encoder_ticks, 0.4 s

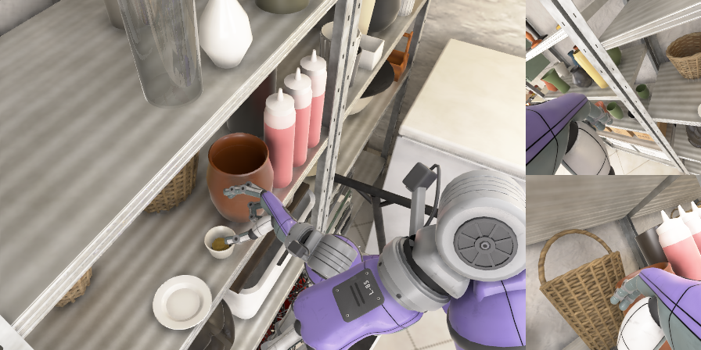R joints 49 33 3 138 -29 -106 88, 451 -431 1265, 86 -35 -38, -24 -92 30, 82, tips 15 -2 124, 23 96 126, 6 95 125, -10 40 66. L joints 163 -6 -71 38 87 -114 45, 417 -49 1529, 0 0 -100, -100 0 0, 96, tips 15 12 123, 21 -106 124, 4 -106 125, -13 -107 122. Torso joints 484. Camera 529 129 2024, -16 -64 -75, -97 26 -1
2601,2425,2087,3615,1717,844,3051,82,15,-2,124,23,96,126,6,95,125,-10,40,66,3903,1982,1245,2475,3033,751,2565,96,15,12,123,21,-106,124,4,-106,125,-13,-107,122,484

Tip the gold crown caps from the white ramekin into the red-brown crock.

2673,2241,2074,3533,1463,796,3004,83,15,-2,124,24,95,126,6,95,125,-10,40,66,3901,1983,1246,2478,3033,751,2567,96,15,12,123,21,-106,124,4,-106,125,-13,-107,122,484
